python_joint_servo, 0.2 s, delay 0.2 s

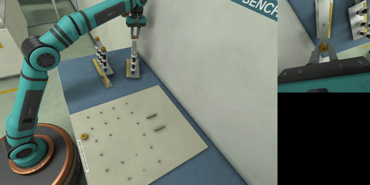R joints 0 26 52 0 102 -66, 892 4 221, 0 0 -100, -91 41 0, 25. Base. Camera 304 -654 701, 48 45 -75, 76 -64 10
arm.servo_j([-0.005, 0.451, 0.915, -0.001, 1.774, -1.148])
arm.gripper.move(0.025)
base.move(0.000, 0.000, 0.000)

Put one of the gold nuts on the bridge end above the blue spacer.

arm.servo_j([-0.005, 0.442, 0.960, -0.002, 1.740, -1.149])
arm.gripper.move(0.000)
